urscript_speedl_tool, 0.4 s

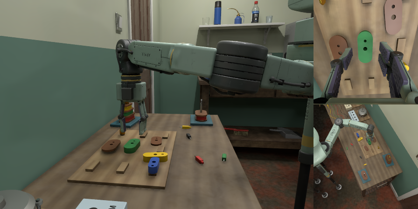R -82 220 715, 0 100 0, 97 0 -23, 54. Base. Camera 1098, 0 20 98, 100 1 0

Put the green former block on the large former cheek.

speedl(in_tool([0.002, -0.001, 0.035, 0.00, 0.00, 0.00]), a=5)
rq_move(140)
set_base([0.000, 0.000, 0.000])
